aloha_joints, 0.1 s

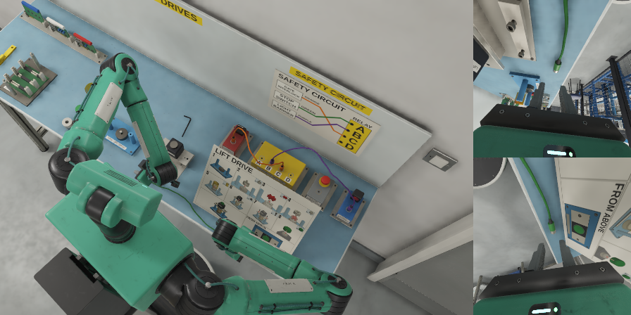R joints 63 43 -111 137 -143 109 7, 335 -240 73, 25 -44 -86, 97 12 22, 30. L joints 81 33 -132 133 -112 101 29, 279 283 74, -8 65 -75, -99 -14 -2, 31. Torso joints 774. Base. Camera 16 -362 1637, 32 24 -92, 67 -74 4
[1.407, 0.572, -2.301, 2.324, -1.952, 1.756, 0.505, 0.28, 1.099, 0.746, -1.932, 2.395, -2.488, 1.910, 0.124, 0.28, 0.774, 0.000, 0.000, 0.000]

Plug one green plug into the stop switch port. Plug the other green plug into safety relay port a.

[1.371, 0.583, -2.283, 2.310, -1.977, 1.770, 0.494, 0.28, 1.105, 0.721, -1.974, 2.378, -2.514, 1.909, 0.140, 0.28, 0.774, 0.000, 0.000, 0.000]
